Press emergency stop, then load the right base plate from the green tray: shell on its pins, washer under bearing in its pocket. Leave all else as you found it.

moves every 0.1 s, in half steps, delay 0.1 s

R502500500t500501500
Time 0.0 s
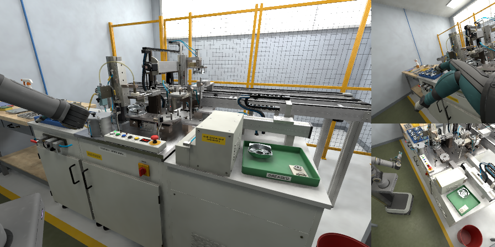C520 R379541404407534514504472596081t513490603i518589604m503589605e383496319

R512502505500504496500t500506501i500494501m500494500
R529506516499510492500t500511501i500489501m500488500
R552510529499518484500t500515501i500487501m500488500
R575516543498524476500t500513500i500489500m500488500
R592520554498530470500t500511500i500489500m500488500
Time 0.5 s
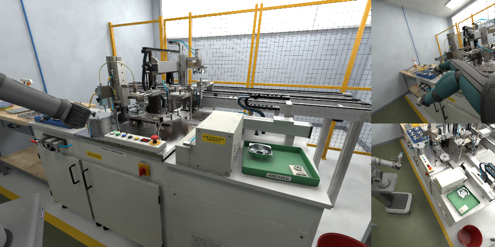C520 R384542407410539519508472596062t513503605i518576606m503578605e384496321

R602524562498534466500t500512500i500490500m500488500
R610528565498536464500t500513500i500489500m500488500
R615530569496538464500t500511500i500488500m500488500
R617532571496538464500t500510500i500487500m500488500
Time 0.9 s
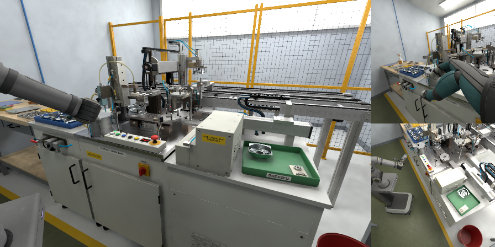C520 R399547417422554532519471594034t513517605i518563606m503563605e388496325

R619534573498538464500t500510500i500488500m500488500
R619536575498538464500t500504500i500493500m500494500
R621540574498538464500t500504500i500496500m500495500
R619542575498536466500t500504499i500495499m500498499
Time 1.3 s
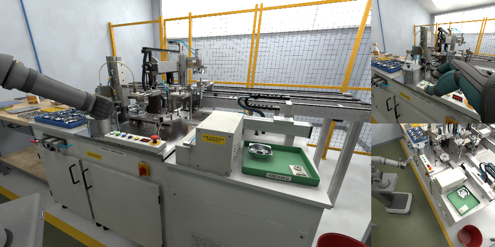C520 R418553429441567545531468590012t513526605i518551606m503551606e394498332

R619544575498534468500t501513496i499490497m500495498
R619546575498530470500t500503499i500498499m500499499
R619550575498528472500t500499501i500503501m500501501
R619554575498526474500m500502501
